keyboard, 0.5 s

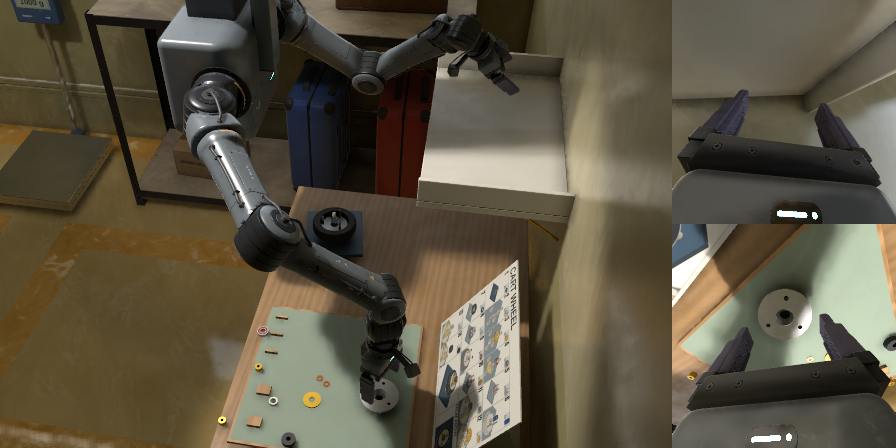R 78 1380 937, 0 100 0, -59 0 -81, 94. L 425 997 1600, 65 71 27, -5 -31 95, 94. Base. Camera 1459, -1 69 73, 100 2 0

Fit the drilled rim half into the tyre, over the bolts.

R> a2 f25
